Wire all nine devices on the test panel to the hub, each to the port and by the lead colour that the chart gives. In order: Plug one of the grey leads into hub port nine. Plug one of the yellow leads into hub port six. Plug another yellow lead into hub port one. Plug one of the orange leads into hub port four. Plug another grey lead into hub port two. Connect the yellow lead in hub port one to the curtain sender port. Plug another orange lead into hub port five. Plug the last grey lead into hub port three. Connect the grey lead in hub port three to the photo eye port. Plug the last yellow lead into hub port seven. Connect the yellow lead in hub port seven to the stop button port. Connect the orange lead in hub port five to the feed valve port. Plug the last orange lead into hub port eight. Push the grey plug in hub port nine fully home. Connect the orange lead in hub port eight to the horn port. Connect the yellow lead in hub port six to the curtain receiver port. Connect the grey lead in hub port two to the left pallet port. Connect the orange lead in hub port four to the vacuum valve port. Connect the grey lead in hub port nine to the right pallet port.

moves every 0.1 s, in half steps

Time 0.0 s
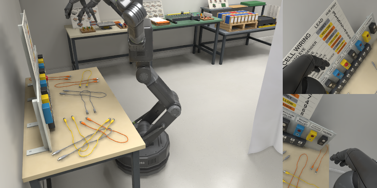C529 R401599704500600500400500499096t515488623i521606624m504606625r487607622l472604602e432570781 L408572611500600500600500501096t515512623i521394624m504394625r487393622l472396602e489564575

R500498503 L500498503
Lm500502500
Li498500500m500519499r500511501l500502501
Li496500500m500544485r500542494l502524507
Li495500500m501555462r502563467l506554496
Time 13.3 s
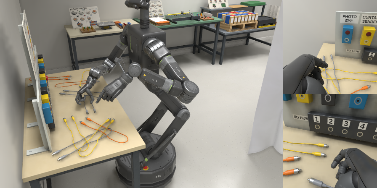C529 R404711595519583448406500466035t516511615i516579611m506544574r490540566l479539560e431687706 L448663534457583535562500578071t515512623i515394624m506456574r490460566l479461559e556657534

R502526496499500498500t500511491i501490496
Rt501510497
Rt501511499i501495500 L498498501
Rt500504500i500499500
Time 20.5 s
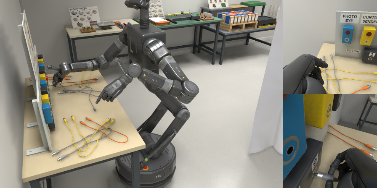C529 R328711668457589485465499593002t516534607i519557608m506545562r490543556l478542550e420679699 L448663534457583535562500578071t515512623i515394624m506456574r490460566l479461559e556657534

R492500499498502501500
R490496497498504504500t502510495i501490494m500500501
R489496495498504504500t503511494i502488492
R489498495496504505500t504513493i502487491
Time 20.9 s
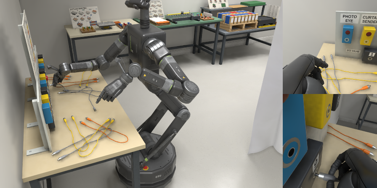C529 R327711668455588485467500594002t514534606i518558608m506545563r490543556l478542550e420679698 L448663534456583535562500578071t515512623i515394624m506456574r490460566l479461559e556657534

R488498497496504505500t504514492i503485490
R486498495498504507500t505516492i504483489
R484498495499504506500t505516491i503483488
R485498493498504504500
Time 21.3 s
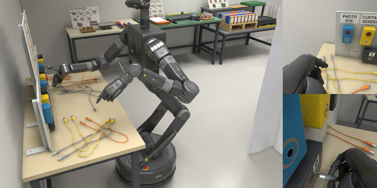C529 R327712668452586485470500595002t512535605i519558608m506545563r490543556l478542550e420679697 L448663534456583535562500578071t515512623i515394624m506456574r490460566l479461559e556657534

R485496493498504504500t507516492
R484494495
R484494495
R484494495
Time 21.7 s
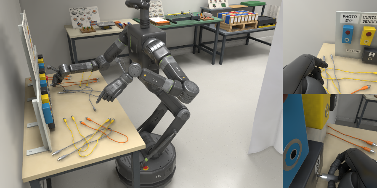C529 R326712667451586485471500596001t512535606i519558608m506545563r490543556l478542550e420678696 L448663534456583535562500578071t515512623i515394624m506456574r490460566l479461559e556657534

hold
R486494495
hold
hold
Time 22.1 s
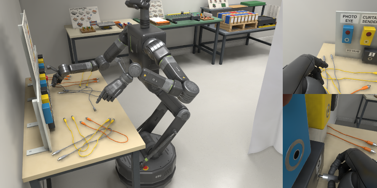C529 R326712667451586486471500596001t512535606i519558608m506545563r490543556l478542550e420678696 L448663534456583535562500578071t515512623i515394624m506456574r490460566l479461559e556657534

hold
R490496497t509516492
R494496499
R498496501
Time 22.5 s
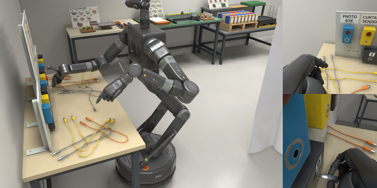C529 R326712667450586485471500596002t513535606i519557608m506545563r490543556l478542550e420678696 L448663534456583535562500578071t515512623i515394624m506456574r490460566l479461559e556657534

R502498503
R506498505
R509500506
R510500507t504512494i503487491m500500499
